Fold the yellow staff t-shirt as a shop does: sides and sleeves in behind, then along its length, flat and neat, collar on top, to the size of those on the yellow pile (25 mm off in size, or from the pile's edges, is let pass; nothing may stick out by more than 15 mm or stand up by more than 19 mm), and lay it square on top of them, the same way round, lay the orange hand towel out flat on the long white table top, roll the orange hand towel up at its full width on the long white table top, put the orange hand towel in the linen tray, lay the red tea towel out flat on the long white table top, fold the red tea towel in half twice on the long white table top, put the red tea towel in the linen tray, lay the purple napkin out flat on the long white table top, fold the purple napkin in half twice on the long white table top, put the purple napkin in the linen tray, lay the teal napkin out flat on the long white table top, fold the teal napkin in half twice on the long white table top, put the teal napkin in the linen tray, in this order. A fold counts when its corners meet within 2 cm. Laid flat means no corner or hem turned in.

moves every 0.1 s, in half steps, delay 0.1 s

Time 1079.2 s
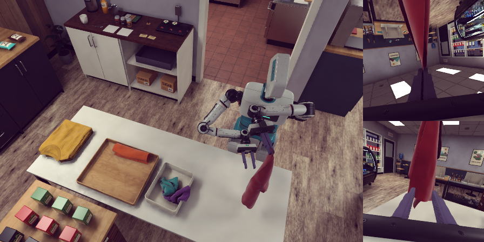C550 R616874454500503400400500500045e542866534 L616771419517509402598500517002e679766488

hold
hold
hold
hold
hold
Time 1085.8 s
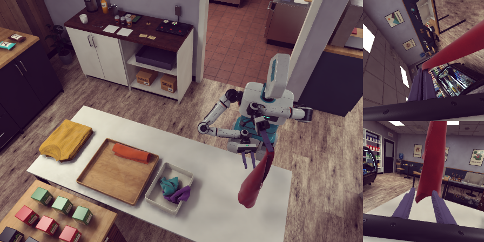C550 R616874454500503400400500500045e542866534 L615769420518512402529594517002e676771483

hold
hold
hold
hold
hold
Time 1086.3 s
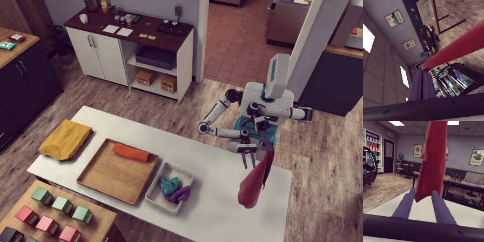C550 R616874454500503400400500500045e542866534 L615769420518512402529594517002e676771483

hold
hold
hold
hold
hold
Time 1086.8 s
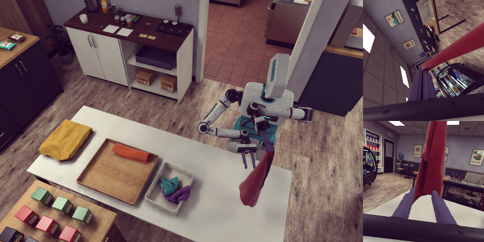C550 R616874454500503400400500500045e542866534 L615769420518512402529594517002e676771483

hold
hold
hold
hold
hold
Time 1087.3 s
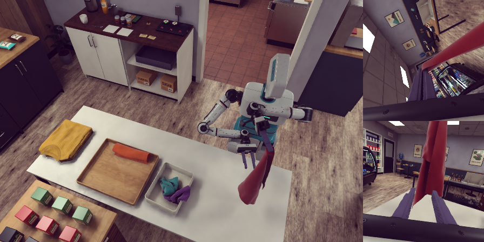C550 R616874454500503400400500500045e542866534 L615769420518512402529594517002e676771483

hold
hold
hold
hold
hold
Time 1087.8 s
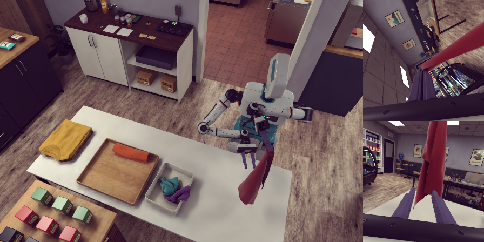C550 R616874454500503400400500500045e542866534 L615769420518512402529594517002e676771483

hold
hold
hold
hold
hold
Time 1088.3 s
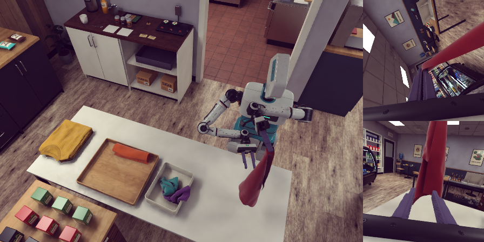C550 R616874454500503400400500500045e542866534 L615769420518512402529594517002e676771483

hold
hold
hold
hold
hold
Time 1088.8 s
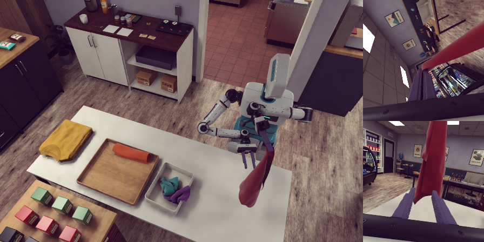C550 R616874454500503400400500500045e542866534 L615769420518512402529594517002e676771483

hold
hold
hold
hold
hold
hold
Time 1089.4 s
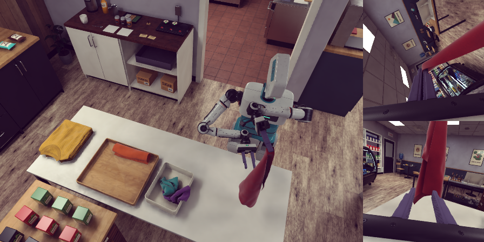C550 R616874454500503400400500500045e542866534 L615769420518512402529594517002e676771483

hold
hold
hold
hold
hold
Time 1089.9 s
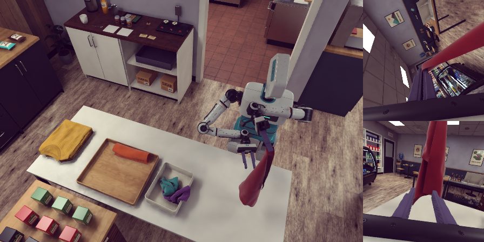C550 R616874454500503400400500500045e542866534 L615769420518512402529594517002e676771483

hold
hold
hold
hold
hold
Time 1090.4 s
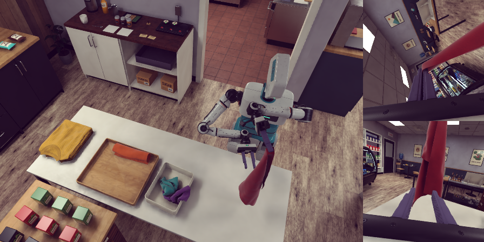C550 R616874454500503400400500500045e542866534 L615769420518512402529594517002e676771483

hold
hold
hold
hold
hold
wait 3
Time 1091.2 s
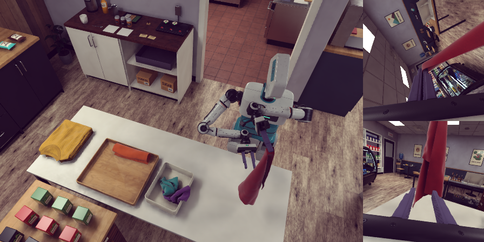C550 R616874454500503400400499500045e542866534 L615769420518512402529594517002e676771483

hold
hold
hold
hold
hold
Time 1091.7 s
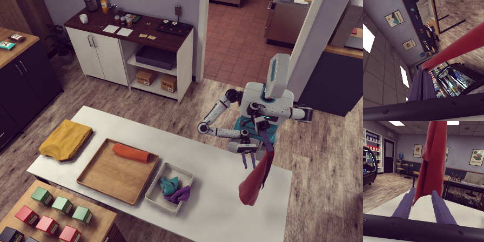C550 R616874454500503400400500500045e542866534 L615769420518512402529594517002e676771483

hold
hold
hold
hold
hold
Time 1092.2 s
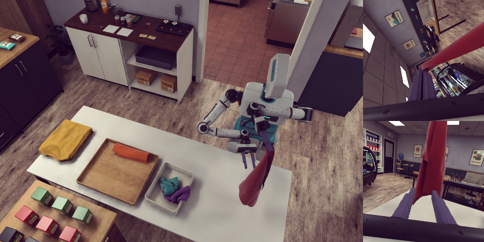C550 R616874454500503400400499500045e542866534 L615769420518512402529594517002e676771483

hold
hold
hold
hold
hold
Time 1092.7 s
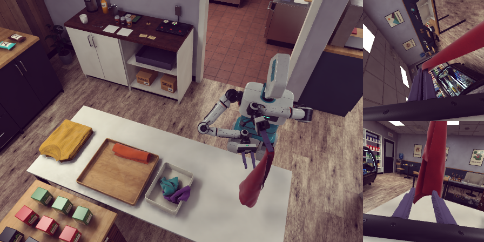C550 R616874454500503400400500500045e542866534 L615769420518512402529594517002e676771483

hold
R500502496500506500505 L502498498498496512500
R502504492500512500500 L502498496494492522500
R504506492502514498500 L502498496494490524500
R504504492502514498507 L504498496494490524500
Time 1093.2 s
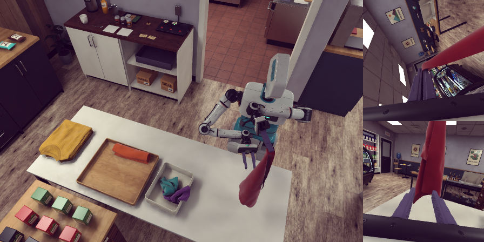C550 R617875453495504400400500505045e546869531 L615769419521512403518597516002e674772484

R502504492500514500500 L502496498494492524500
R504506494500514500500 L504496498492492524500
R504504494502514500500 L504496498492492526500
R504504492502514500505e536522495 L504496496494492526500
R502506492502514500500e536526501 L502498496494490524500
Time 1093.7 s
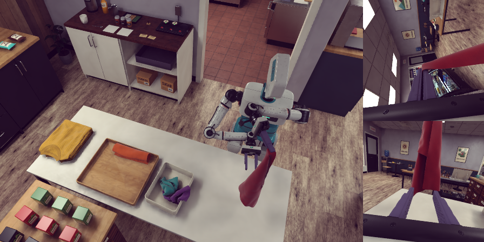C550 R618876451482505402402500518057e556874528 L616768418526513404493599511002e671774483

R502506494500514500500e536526501 L502498496494490524500
R502506494500512500500e536524501 L502498496494492524500
R504504494502512500505e538522501 L502496496494492524500
R504504494502514500500e540522501 L502496498494492524500
R504506494500514500500e542520503 L502498498494490524500
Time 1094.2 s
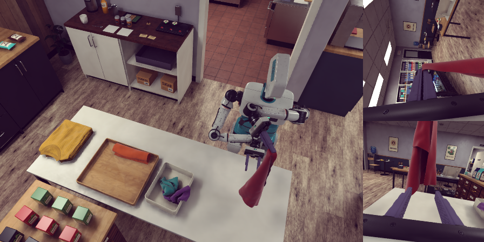C550 R618878449469506405405500531062e567881528 L616768417531515406470595505002e667776485

R504506494500514500500e540518503 L502498496492490524500
R504506494502512500500e536516503 L502498496492492524500
L502498498496496514500
R502500500500502500505
hold
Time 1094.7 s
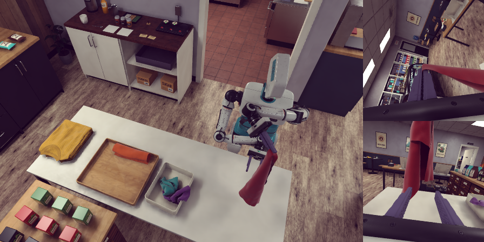C550 R619879448460507409408500540062e574884529 L616767416534517408453588498002e665777485

R500500500 L500500500500500500500
L500500500
R500500500500500500505
R500500500500500500497
hold
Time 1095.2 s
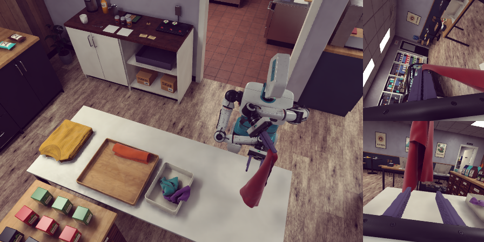C550 R619879448460507409408500540067e574884529 L616767417534517408453588498002e665777485

hold
hold
hold
hold
R492496484500504500500e512506504
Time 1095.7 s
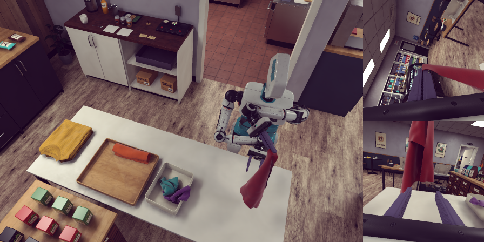C550 R619879448460507409408500540064e574884529 L616767417534517408453588498002e665777485

R485490468500510500503e524512508
R485490464498512500500e530512505
R485492464498510500500e530510503
R483492464498510500500
R483490464500512502495
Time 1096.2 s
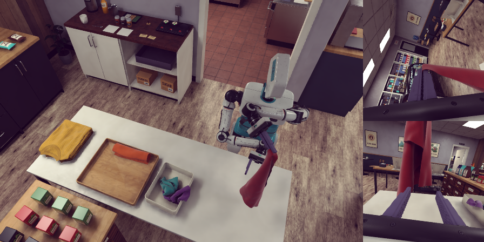C550 R615877438451506413413500549067e581886529 L616767417534517408453588498002e665777485

R485488464500512502500
R485490464498510500500
R483494468
R484498472
R484500474
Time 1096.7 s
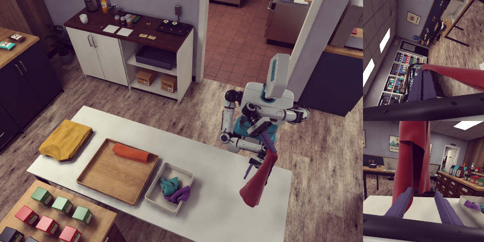C550 R610874429444505417417500556062e585883525 L616767417534517408453588498002e665777485

R484500474
R484500474
R484500474
R484500474
R484500476e492488488
